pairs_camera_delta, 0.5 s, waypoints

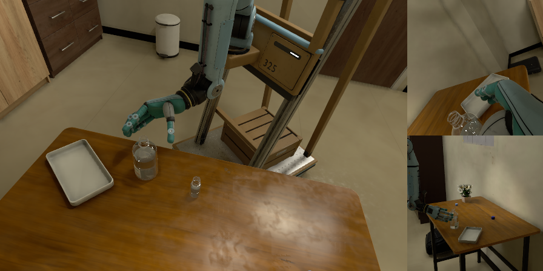R -143 -4 633, -22 88 -42, -97 -21 7, 96, tips 15 -12 123, 22 105 124, 4 107 125, -12 106 122, -28 104 102. Camera 576, 10 -70 -71

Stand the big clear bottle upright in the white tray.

position x=-13 y=+60 z=+2 grip=-1 thumb thumb_x=+0 thumb_y=+0 thumb_z=+1 index index_x=+0 index_y=+0 index_z=+0 middle middle_x=+1 middle_y=+0 middle_z=+0 ring ring_x=+0 ring_y=-1 ring_z=+0 little little_x=+0 little_y=+0 little_z=+0
